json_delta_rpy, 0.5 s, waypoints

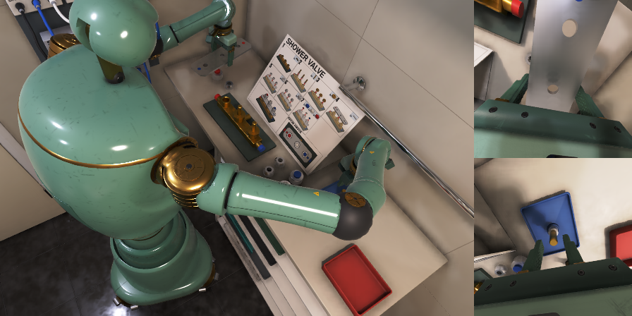R 498 -452 889, -1 0 -100, -35 -94 1, 38. L 615 251 908, 0 0 -100, 0 100 0, 84. Base. Camera -110 -510 1762, 42 36 -84, 71 -70 6

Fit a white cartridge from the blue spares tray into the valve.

{"right": {"position": {"x": 0.2, "y": -0.2, "z": -5.8}, "rotation": {"roll": 0.3, "pitch": -0.6, "yaw": -0.5}}, "left": {"position": {"x": -0.1, "y": 0.3, "z": 0.8}, "grip": 0.67}}
